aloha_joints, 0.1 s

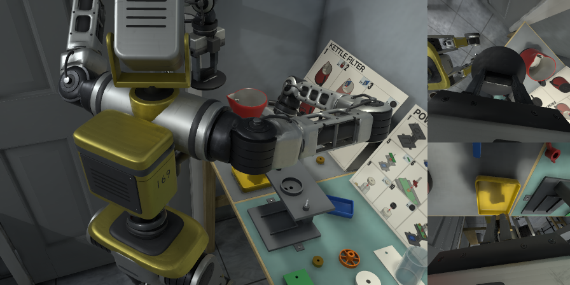R joints 85 41 -101 96 -67 84 73, 365 -143 106, -45 18 -88, -37 -93 0, 7. L joints 134 25 -110 109 -51 80 -34, 351 60 327, 0 0 -100, 96 -29 0, 55. Torso joints 432. Base. Camera -470 -418 841, 68 37 -63, 48 -88 0
[2.347, 0.429, -1.924, 1.898, -0.897, 1.390, -0.591, 0.50, 1.478, 0.711, -1.759, 1.675, -1.174, 1.460, 1.273, 0.06, 0.432, 0.000, 0.000, 0.000]

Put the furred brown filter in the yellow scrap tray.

[2.347, 0.430, -1.924, 1.898, -0.897, 1.391, -0.591, 0.41, 1.424, 0.694, -1.778, 1.639, -1.211, 1.418, 1.245, 0.00, 0.432, 0.000, 0.000, 0.000]
